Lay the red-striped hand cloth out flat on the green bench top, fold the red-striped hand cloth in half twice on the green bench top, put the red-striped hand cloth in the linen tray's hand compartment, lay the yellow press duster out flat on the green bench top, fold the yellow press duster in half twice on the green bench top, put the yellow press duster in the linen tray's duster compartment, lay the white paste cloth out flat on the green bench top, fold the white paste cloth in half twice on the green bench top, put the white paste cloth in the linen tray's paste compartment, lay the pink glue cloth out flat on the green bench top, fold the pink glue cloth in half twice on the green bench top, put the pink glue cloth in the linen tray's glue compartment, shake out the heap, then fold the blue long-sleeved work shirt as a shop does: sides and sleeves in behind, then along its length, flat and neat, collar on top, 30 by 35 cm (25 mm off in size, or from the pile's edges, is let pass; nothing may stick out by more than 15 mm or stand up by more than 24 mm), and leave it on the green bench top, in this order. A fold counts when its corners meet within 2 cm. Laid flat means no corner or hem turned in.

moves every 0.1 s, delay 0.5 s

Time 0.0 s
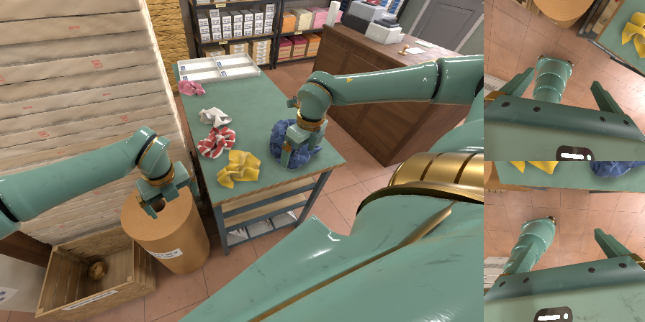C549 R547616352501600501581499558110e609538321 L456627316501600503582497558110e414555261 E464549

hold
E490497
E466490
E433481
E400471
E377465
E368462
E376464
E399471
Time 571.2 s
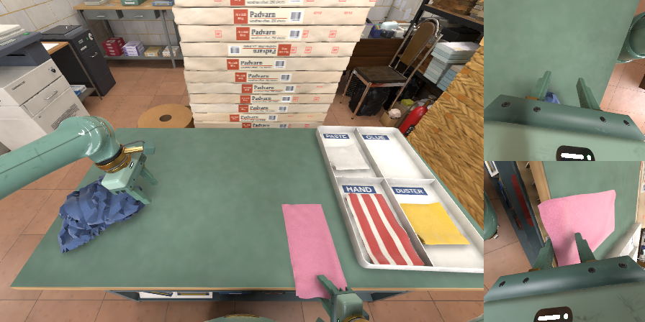C548 R558660276486569571501429570040e626583253 L441620328527596498498498400050e382567269 E500548

hold
R500499500500500500490
R500499500500500500490
hold
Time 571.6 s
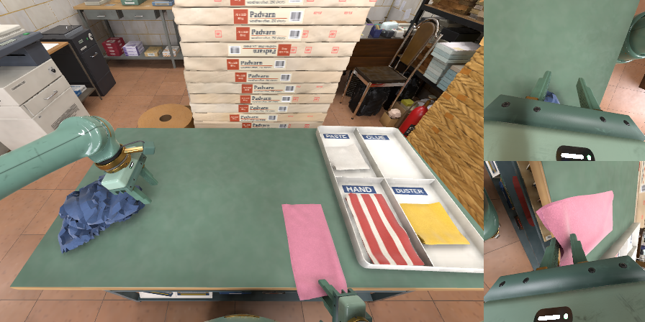C548 R558658275486569571501429570023e627583253 L441620328527596498498498400050e382567269 E500548

R500500499
R500500499500500500495
hold
hold
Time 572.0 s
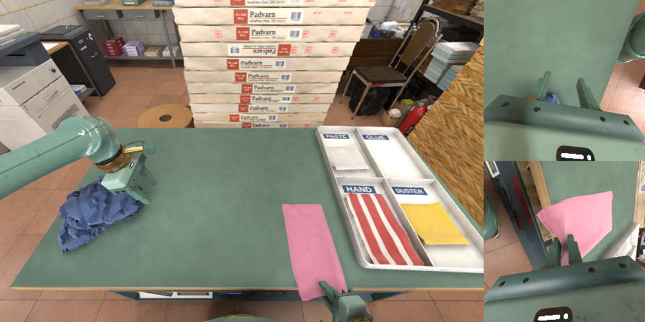C548 R558658275486569571501429570013e627583253 L441620328527596498498498400050e382567269 E500548

hold
R500499499500500500495
hold
hold
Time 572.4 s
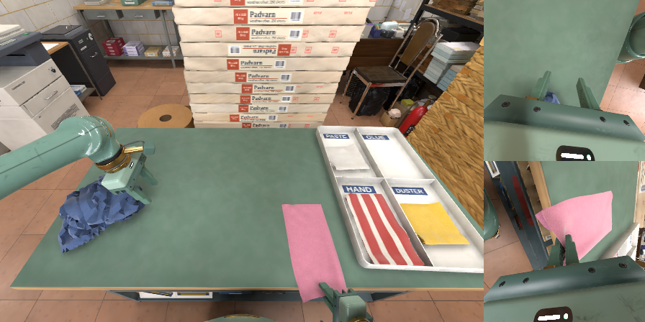C548 R558658275486569571501429570006e627583252 L441620328527596498498498400050e382567269 E500548

hold
hold
hold
R500498500
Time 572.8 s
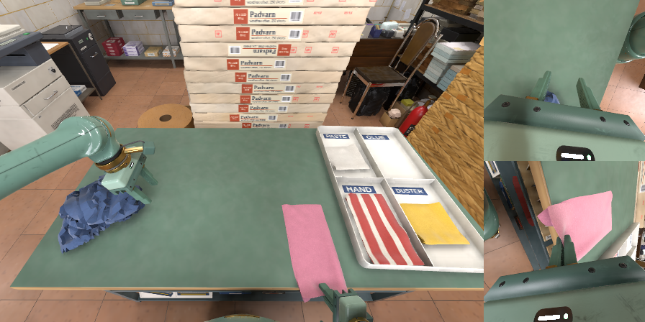C548 R558658274486569571501429570002e627583252 L441620328527596498498498400050e382567269 E500548

R501492503497500500500
R501486506493500500500e508485508
R500483507491500500500
R499483507490500500500
R499483507490500500500
R499483507491500500500
R500485509490500500500
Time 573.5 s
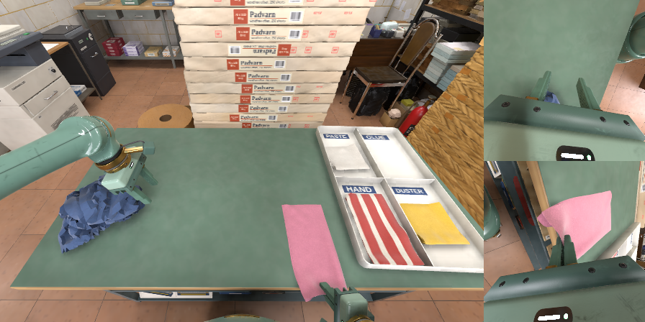C548 R559655275486572568501431572002e628581253 L441620328527596498498498400050e382567269 E500548

R500488511490500500500
R500489513490500500500
R499488514490500500500
R499488514490500500500
